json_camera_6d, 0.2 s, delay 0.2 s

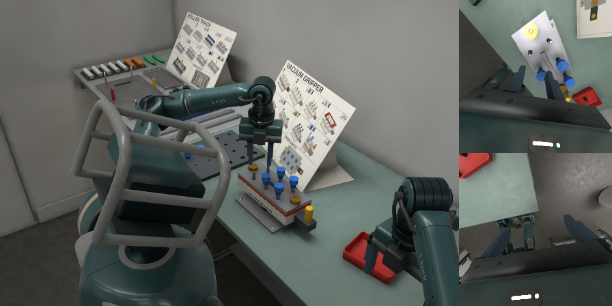R 300 242 766, 0 84 54, 57 44 -69, 110. L 84 20 1178, 1 84 55, 99 8 -14, 40. Base. Camera 821, -1 -84 -54
{"right": {"position": [0.300, 0.242, 0.766], "rotation": [0.822, -0.313, 0.476, 0.570, 0.444, -0.691], "gripper": 0.110}, "left": {"position": [0.084, 0.020, 1.178], "rotation": [0.164, -0.542, 0.824, 0.986, 0.080, -0.143], "gripper": 0.040}, "base": [0.000, 0.000, 0.000]}

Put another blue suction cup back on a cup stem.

{"right": {"position": [0.300, 0.242, 0.766], "rotation": [0.822, -0.313, 0.476, 0.570, 0.444, -0.692], "gripper": 0.110}, "left": {"position": [0.029, -0.009, 1.254], "rotation": [0.164, -0.542, 0.824, 0.986, 0.081, -0.142], "gripper": 0.040}, "base": [0.000, 0.000, 0.000]}
